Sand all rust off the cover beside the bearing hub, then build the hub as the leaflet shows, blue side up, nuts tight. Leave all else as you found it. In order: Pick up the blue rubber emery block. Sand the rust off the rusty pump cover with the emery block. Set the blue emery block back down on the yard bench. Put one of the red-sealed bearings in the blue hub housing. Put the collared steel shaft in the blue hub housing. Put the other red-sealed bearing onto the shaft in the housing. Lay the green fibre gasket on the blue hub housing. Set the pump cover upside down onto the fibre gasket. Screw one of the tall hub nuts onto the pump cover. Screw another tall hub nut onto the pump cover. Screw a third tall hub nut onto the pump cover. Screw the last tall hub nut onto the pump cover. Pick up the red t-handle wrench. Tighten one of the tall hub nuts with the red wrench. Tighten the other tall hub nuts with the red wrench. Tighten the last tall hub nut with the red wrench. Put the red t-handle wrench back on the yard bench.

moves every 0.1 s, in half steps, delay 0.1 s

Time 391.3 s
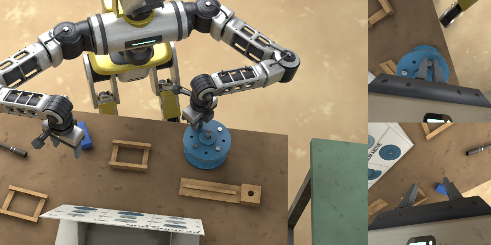C558 R432877466500600501414499551065e372848497 L529894497499600500583501556012e594852528

L503500497499608498500
L503500497498606500500
L503500497498606500500
L501500496498608500500
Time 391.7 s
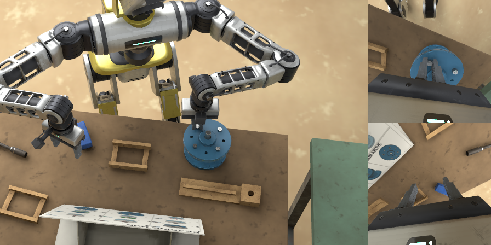C558 R432877466500600501414499551065e372848497 L529894497499600500598501482012e594852528

L501500496498602500500
L501500496498564500500
L500500500500500500500
hold
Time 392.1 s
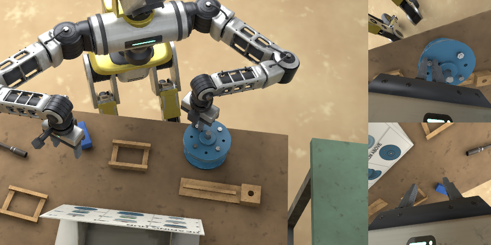C558 R432877466500600501414499551065e372848497 L529894497500600500583500444012e593853528

hold
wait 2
L500500500500500500515
L500500500500500500509
hold
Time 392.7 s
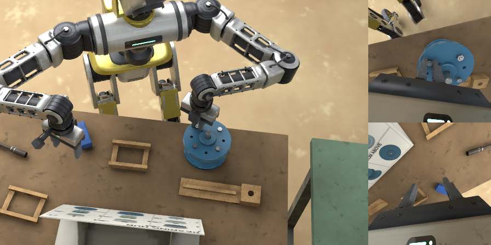C558 R432877465500600501414499551065e372848497 L529894497500600500585500447014e593853528

hold
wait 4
R500498500
R500492500e500492500 L500492500e500490500
R500480500e500480500 L500480500e500478500
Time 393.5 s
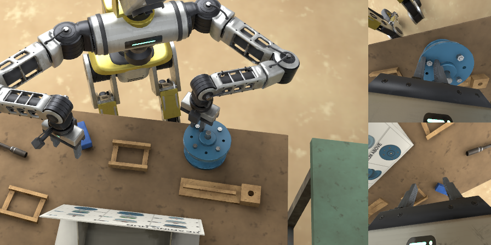C558 R432876465500600501414499551065e372847496 L529893497500600500585500447021e593852528

R500466500e500466500 L500466500e500466500
R500454500e500458498 L500454500e500458500
R500446500e502452499 L500444500e500450500
R500448500e500452498 L500448500e500450500
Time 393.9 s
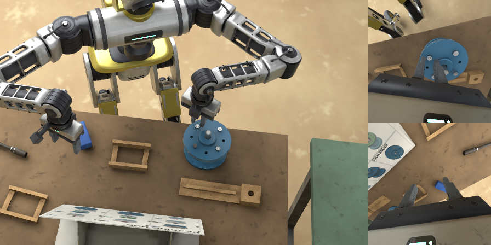C558 R432867465500600501414499551065e373839496 L529884497500600500585501447021e593844528

R500452500e500452500 L500452500e500452500
R500452500e500454500 L500454500e500454500
R500454500e500454500 L500456500e500456500
R500456500e500454500 L500456500e500456500
